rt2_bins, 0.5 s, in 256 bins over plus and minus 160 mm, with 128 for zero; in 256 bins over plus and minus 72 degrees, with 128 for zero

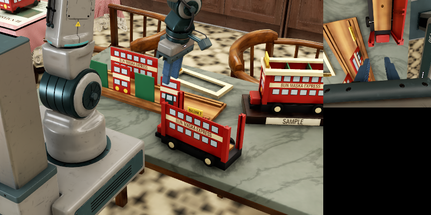R 366 -89 176, 1 16 -99, -100 10 0, 32. Base. Camera -647 -651 774, 74 43 -52, 51 -86 1

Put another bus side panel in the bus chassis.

0 180 202 128 128 128 132 180 128 128 128
